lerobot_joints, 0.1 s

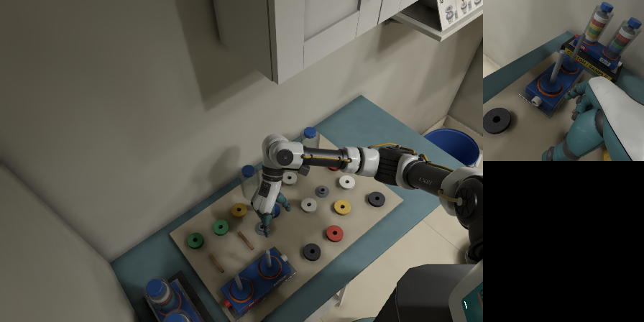R joints 13 47 97 86 -91 -36, 406 -346 978, -24 18 -95, 60 80 0, 61, tips 15 -5 124, 15 99 125, 6 43 74, -10 40 65, -21 39 59. Torso joints 446. Base. Camera 372 165 1965, 12 -59 -80, -99 -5 -12
{"j1.pos": 13.0, "j2.pos": 47.2, "j3.pos": 96.6, "j4.pos": 85.7, "j5.pos": -90.8, "j6.pos": -36.3, "grip.pos": 64, "thumb_x.pos": 14.6, "thumb_y.pos": -5.0, "thumb_z.pos": 124.5, "index_x.pos": 14.8, "index_y.pos": 98.8, "index_z.pos": 125.4, "middle_x.pos": 6.3, "middle_y.pos": 43.2, "middle_z.pos": 73.8, "ring_x.pos": -10.0, "ring_y.pos": 39.8, "ring_z.pos": 65.4, "little_x.pos": -21.2, "little_y.pos": 38.7, "little_z.pos": 59.1, "t1.pos": 446.2, "forward.pos": 0.0, "left.pos": 0.0, "turn_left.pos": 0.0}

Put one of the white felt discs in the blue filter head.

{"j1.pos": 14.3, "j2.pos": 48.3, "j3.pos": 88.1, "j4.pos": 88.7, "j5.pos": -97.6, "j6.pos": -51.0, "grip.pos": 64, "thumb_x.pos": 14.7, "thumb_y.pos": -5.0, "thumb_z.pos": 124.5, "index_x.pos": 14.9, "index_y.pos": 98.9, "index_z.pos": 125.2, "middle_x.pos": 6.3, "middle_y.pos": 43.7, "middle_z.pos": 73.2, "ring_x.pos": -10.0, "ring_y.pos": 39.7, "ring_z.pos": 65.4, "little_x.pos": -21.2, "little_y.pos": 38.8, "little_z.pos": 58.7, "t1.pos": 446.2, "forward.pos": -0.1, "left.pos": 0.0, "turn_left.pos": 0.0}
